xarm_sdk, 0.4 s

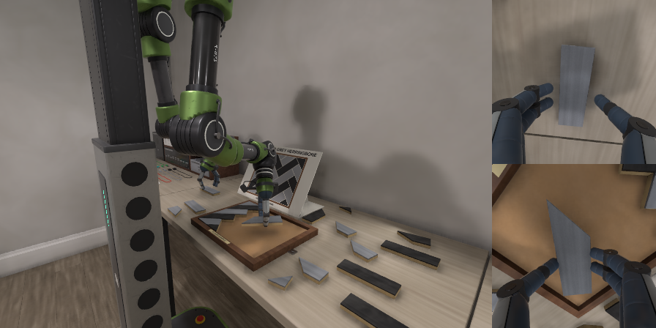R 277 -183 867, 4 3 -100, 61 79 5, 43, tips 0 -30 145, 12 30 147, -12 30 147. L 360 360 841, 3 0 -100, -100 -3 -3, 59, tips 0 39 146, 12 -38 147, -12 -38 147. Base. Camera -252 -744 1235, 61 77 -21, 78 -62 -1
right.set_servo_cartesian([277.0, -182.6, 867.2, 176.9, 0.8, 142.4])
right.set_gripper_position(290)
right.move_thumb(0.0, -29.8, 145.3)
right.move_index(11.5, 30.3, 146.6)
right.move_middle(-11.5, 30.2, 146.8)
left.set_servo_cartesian([360.1, 360.1, 840.6, -178.2, -0.2, -88.1])
left.set_gripper_position(400)
left.move_thumb(0.0, 38.7, 145.8)
left.move_index(11.5, -37.9, 146.8)
left.move_middle(-11.5, -37.7, 146.8)
base.move(0.0, 0.0, 0.0)

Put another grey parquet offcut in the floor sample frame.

right.set_servo_cartesian([256.2, -160.8, 866.6, 178.2, 0.1, 160.4])
right.set_gripper_position(190)
right.move_thumb(0.0, -21.2, 143.4)
right.move_index(11.5, 22.9, 145.4)
right.move_middle(-11.5, 22.8, 145.6)
left.set_gripper_position(403)
left.move_thumb(0.0, 38.9, 145.8)
left.move_index(11.5, -38.2, 146.9)
left.move_middle(-11.5, -38.0, 146.8)
base.move(-0.1, 0.0, 0.0)
